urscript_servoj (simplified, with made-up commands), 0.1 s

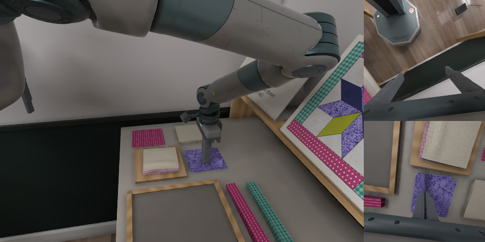R joints 60 61 -103 99 -114 55 -63, 475 -423 25, 0 0 -100, 93 36 0, 2. L joints 25 43 -34 128 55 -115 54, 443 276 193, 0 0 -100, 0 100 0, 128. Torso joints 859. Base. Camera -222 -438 598, 85 13 -51, 15 -99 1
right: servoj([1.0476, 1.0707, -1.7987, 1.7327, -1.9983, 0.9530, -1.1040])
right: rq_move(251)
left: servoj([0.4450, 0.7445, -0.5937, 2.2279, 0.9650, -1.9998, 0.9504])
left: rq_move(0)
set_torso([0.859])
set_base([0.000, 0.000, 0.0000])

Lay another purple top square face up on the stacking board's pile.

right: servoj([1.0965, 1.1037, -1.7787, 1.7914, -1.9658, 1.0163, -1.1025])
right: rq_move(248)
set_base([0.000, 0.000, 0.0005])
